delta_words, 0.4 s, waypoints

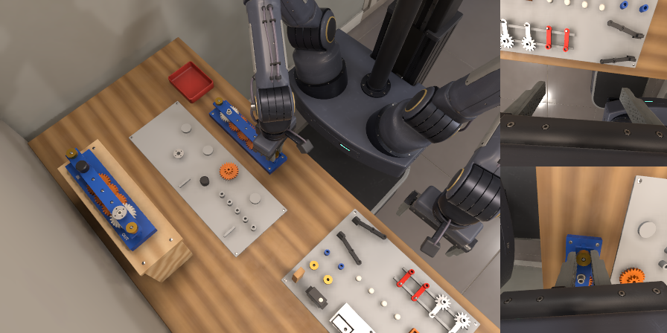R 21 922 446, 1 100 0, -60 0 -80, 20. L 323 821 214, 0 100 0, -70 0 71, 110. Base. Camera 990, -4 91 41, 100 4 0

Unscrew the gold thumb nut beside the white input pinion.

R up 1 tipnear 1 ccw 51 close 3 L right 0 tipaway 0 B500500500
